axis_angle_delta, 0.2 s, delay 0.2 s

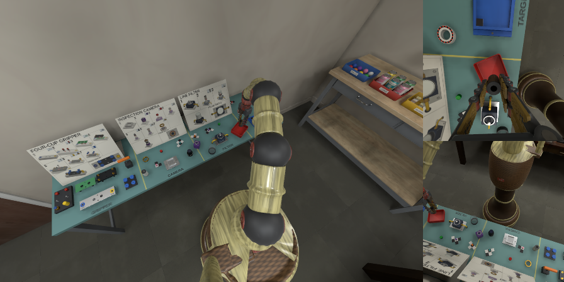R 690 -324 121, 1 -1 -100, -97 -24 -1, 30. Camera 46 163 1063, 50 -19 -84, -35 -94 0

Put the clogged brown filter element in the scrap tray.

position: 0.2 -0.3 -5.1; rotation: 0.78 0.62 -0.09 0.1; gripper: 2.0
